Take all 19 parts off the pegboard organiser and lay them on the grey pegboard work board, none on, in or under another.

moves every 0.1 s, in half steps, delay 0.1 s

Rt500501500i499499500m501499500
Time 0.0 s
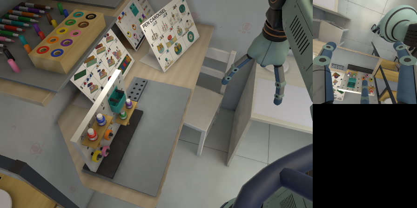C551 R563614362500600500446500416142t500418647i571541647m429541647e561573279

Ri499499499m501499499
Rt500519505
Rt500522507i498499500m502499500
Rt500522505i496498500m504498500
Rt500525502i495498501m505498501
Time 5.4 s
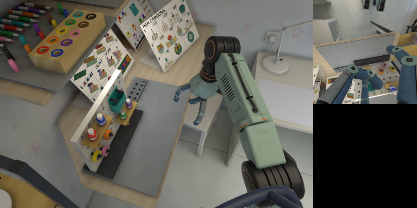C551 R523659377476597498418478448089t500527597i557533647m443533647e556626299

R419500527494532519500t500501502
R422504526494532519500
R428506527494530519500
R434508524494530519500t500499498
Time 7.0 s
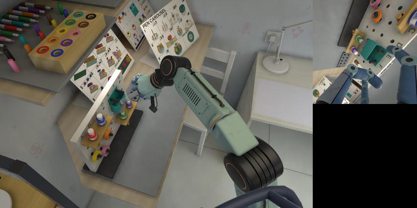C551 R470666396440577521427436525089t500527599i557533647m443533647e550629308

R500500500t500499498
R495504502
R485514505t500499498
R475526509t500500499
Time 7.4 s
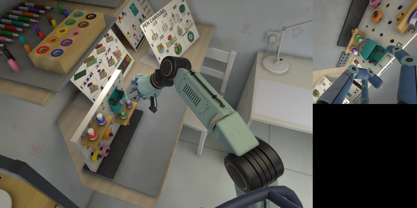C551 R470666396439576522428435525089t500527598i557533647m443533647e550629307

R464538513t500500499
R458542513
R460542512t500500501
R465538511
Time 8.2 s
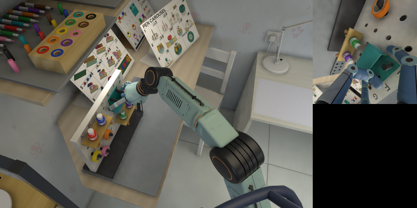C551 R456681401439576521428436525089t500527598i557533647m443533647e543634316

Rt500500501
Rt500499499
Rt500499498i490495500m510495500
Rt500499497i485492501m515492501
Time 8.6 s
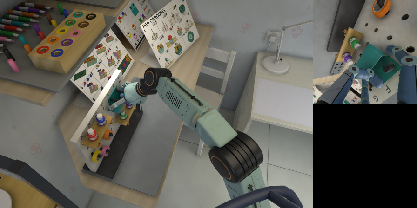C551 R456682401439576522428435525089t500527599i556532647m444532647e542634316

Ri485492501m515492501
Ri487492500m513492500
Ri486491499m514492499
R500502500t500500501i485492499m515493499
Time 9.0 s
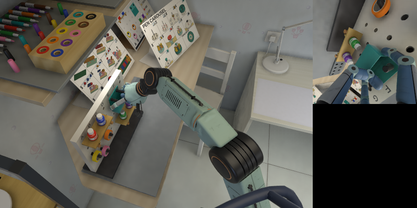C551 R456681401439576522428435525071t500527596i546526648m454525648e542634316

Ri486494499
Rt500500502i486496499m514496499
Rt500501502
hold
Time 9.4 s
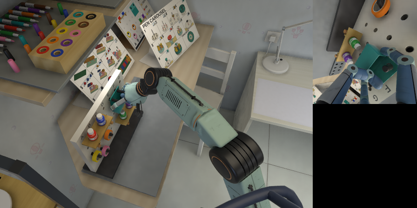C551 R456681401439576522428435525070t500527598i546524648m455523648e543634316

hold
R500498500
R504496500
R520496493
R542498487
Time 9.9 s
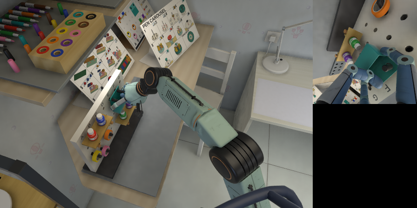C551 R457681401439576522428435525070t500528599i546523648m455522648e543634316

R566500482
R577504486
R571520521
R555536560499500497500
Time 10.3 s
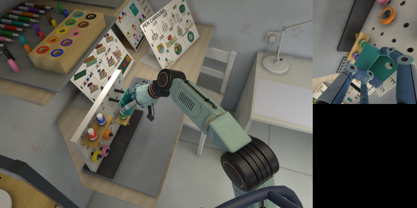C551 R469681398439576522428435525070t500528599i546523648m455522648e549630308

R541548584
R534548590499500497500
R533548592
R533548594501500498500
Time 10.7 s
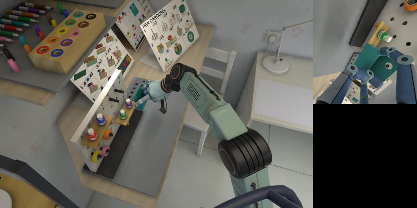C551 R480690413440577521427436525070t500528599i546523648m455522648e548634320

R531548593
R530548590501502498500
R532546591
R532546591500500500500
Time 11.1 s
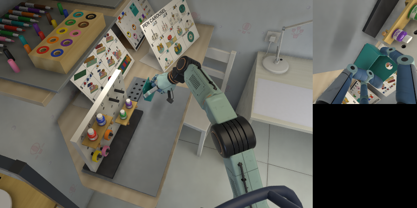C551 R487701434441578520426438526070t500528599i546523648m455522648e547645338

R532548591500500500500
R529550586
R523556566
R512556540503502499500
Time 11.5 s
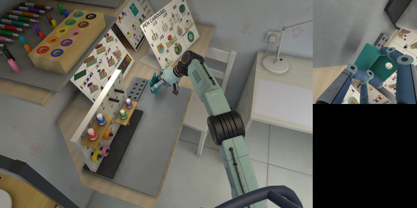C551 R495711453442579520426438526070t500528599i546523648m455522648e549663356

R504546517
R500534504
R500518500500500500500
hold
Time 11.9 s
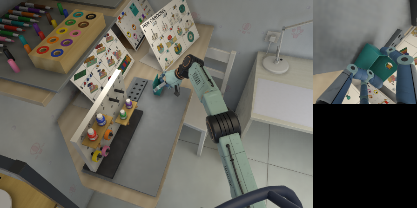C551 R497722459442579521425439526070t500528599i546523648m455522648e549670361

hold
R500502500
Rt500501503i509505500m489506500
Ri513508499m485509499
Ri515509498
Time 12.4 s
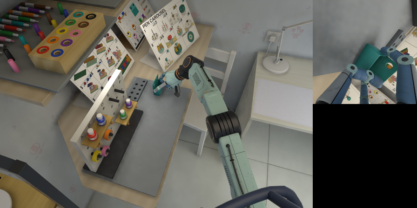C551 R497722459442579521425439526075t500528601i549525648m452524648e549670361

Rt500500501i509506498m491506498
Ri499502499m501502499
Ri495500500m504500500
Ri494499501m505499500
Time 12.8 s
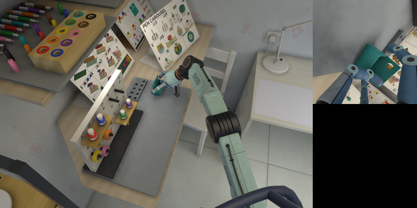C551 R497722459442579520425439526091t500529603i558532646m442531647e549670361

Rt500499497
Rt500499498m502500500
Ri499500500
Rt500499498
Rt500499497
hold
R501498498t500500499
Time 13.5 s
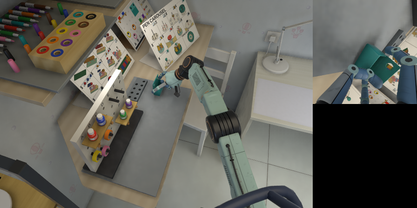C551 R497722459442579520425439526084t500527598i553531647m446531647e549670361

R505482498
R512462492t500500501
R511444474t500500501
R502434453t500501502
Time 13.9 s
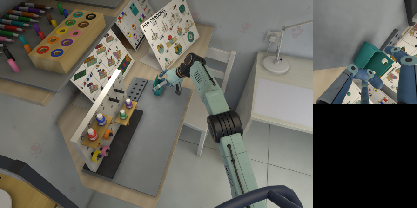C551 R498717457442579521425439526084t500527598i553531647m446531647e550668360

R489432433
R481440421t500501502
R478446417499500497500t500501502
R476446417t500500502
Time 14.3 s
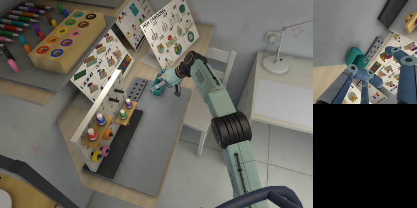C551 R495703442442579521426438526085t500528600i553531647m446531647e549652346

R474444416
R475446418499498497500t500499498
R474446418t500499497
R469444418
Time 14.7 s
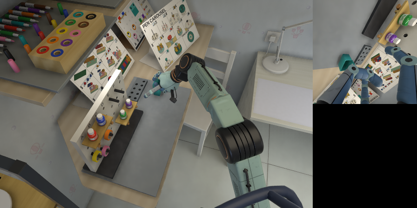C551 R489691424443579521425439526085t500528601i553531647m446531647e548639329

R466444421496500498500t500500499
R463446422
R460448423499498497500t500500501
R458446424
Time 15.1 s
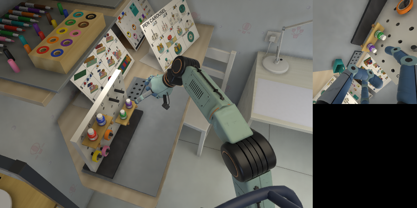C551 R481679406444580520424440527084t500528599i553531647m446531647e549632315

R455446425t500500502
R452446428498500499500t500501502
R448446427t500501503
R447448428t500501501
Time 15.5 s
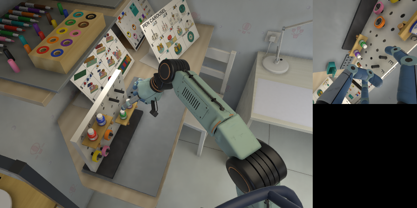C551 R471667390445581520424441527085t500528601i553531647m446531647e550629305

R448448431498498499500t500499498
R447448430
R448452433t500499497
R451454436500500500500
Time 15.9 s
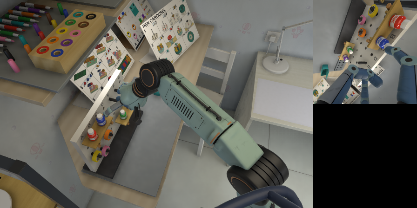C551 R459655374445581520423442527084t500527600i553531647m446531647e550628301

R464464451
R476476469
R487488484498498499500t500500501
R495496496t500500502
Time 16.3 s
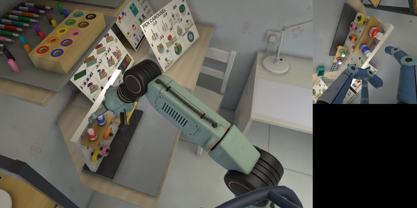C551 R452648365446582520423442527084t500527599i553531647m446531647e548628301

Rt500501502
Rt500501502
Rt500501502i491494500m508495500
Ri485491500m515492500
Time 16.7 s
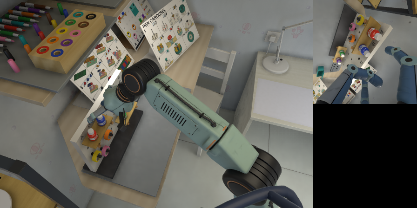C551 R451648365446582519423442527085t500528601i553531647m446531647e547629301

Rt500499498i486492500m515492500
Ri488493500m512493500
Ri489494500m510494500
Rt500500498i490494500m510494500
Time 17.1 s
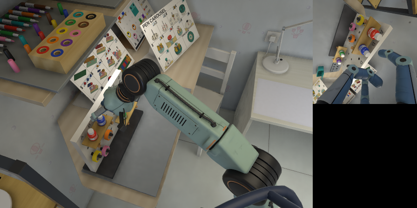C551 R451648365446582519423442527060t500528600i537521647m462522647e547629301

Rt500500499i490494500m510494500
Rt500500501i492496500m509495500
hold
hold
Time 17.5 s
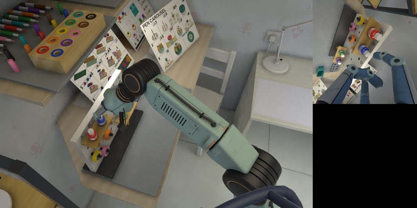C551 R451648365446582519423442527043t500528600i526515647m473515647e547629301

Rt500500502
Rt500501502
hold
R498502499
R493512501
R487522505
R482528508
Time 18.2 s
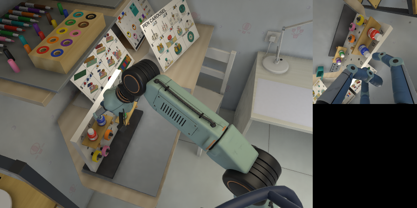C551 R451649365446582519423442527041t500529602i525515647m475514647e547629302

R480532507
R480530507
R484524506
R492512503
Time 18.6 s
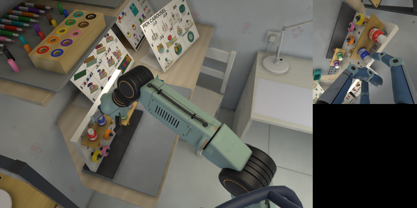C551 R447656367446582519423443527041t500529602i525515647m475514647e545630303

hold
hold
hold
Ri492495500m508495500
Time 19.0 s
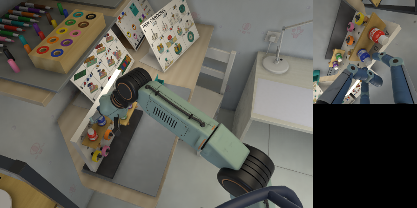C551 R446657367446582519423442527041t500529602i525515647m475514647e545630303

Ri494496501m506496501
Ri494496501m506496501
Ri493496500m507496500
Ri491495499m508495499
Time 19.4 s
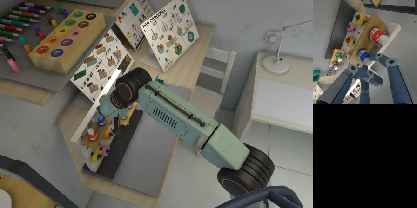C551 R446657367446582519423442527032t500529602i519511648m481510648e545630303

Ri491495498m509495498
Ri490494497m510495497
Ri489495496m511496497
Rm511497497
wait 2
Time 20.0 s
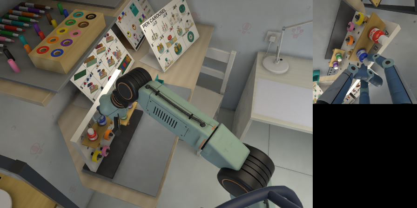C551 R446657367445582519423442527025t500529602i515507649m485506649e545630303

R507490499
R519480495
R548486489
R572500489
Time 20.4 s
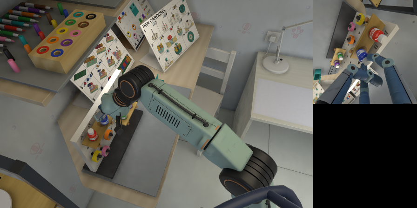C551 R449655366446582519423442527024t500529602i515505648m485506649e546629302

R578518511
R574536541
R564546565499500497500
R558552574
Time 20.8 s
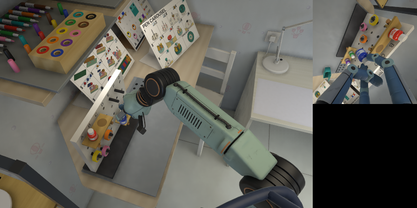C551 R465660371445582519423442526024t500529602i515505648m485506649e555626295

R550558577499502497500
R542562576
R532566574502500496500
R524570573502500496500
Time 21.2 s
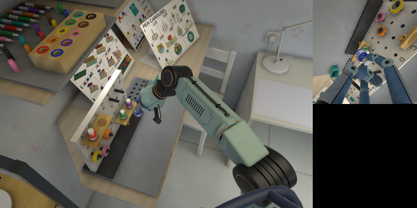C551 R476673387446582518422443527024t500529602i515504648m485506649e553627300

R517576574
R511578574
R506578570501502498500
R504580569
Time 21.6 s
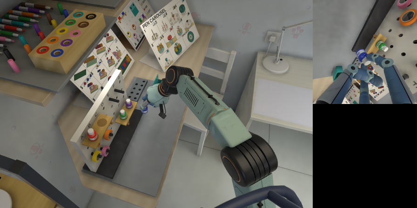C551 R480690404448583518421445527024t500529602i515504648m485506649e549631312

R502580568
R502580564500500500500
R502578546
R502570527
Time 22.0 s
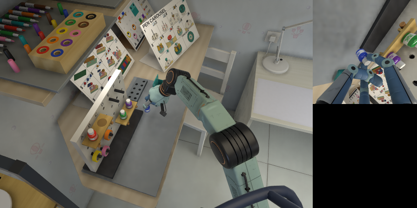C551 R481708418448584518421445527024t500529602i515504648m485506649e544639326

R500552511501502498500
R499534502
R500516500
hold
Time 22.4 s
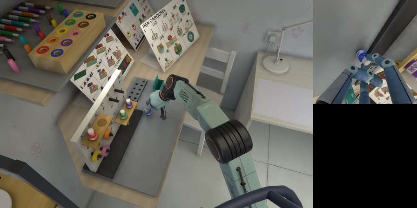C551 R481718420449584518421446528024t500529602i515504648m485506649e542642331

hold
hold
Ri507504500m492504500
Ri506504499m494504499
Ri506504499m494504499
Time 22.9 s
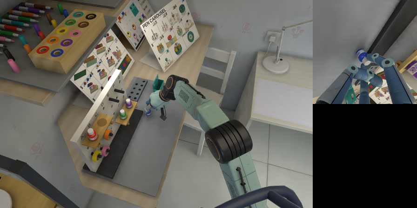C551 R481718421449584518421446528025t500529602i515505648m484506649e542642331

Ri506505499m493505499
Ri506506500
Ri504505500m497504499
hold
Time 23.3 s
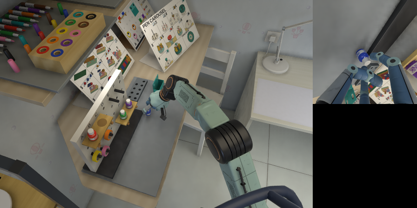C551 R481718421449584518421446528037t500529602i523511647m476512648e542642331

hold
hold
hold
R500484500
R499464497
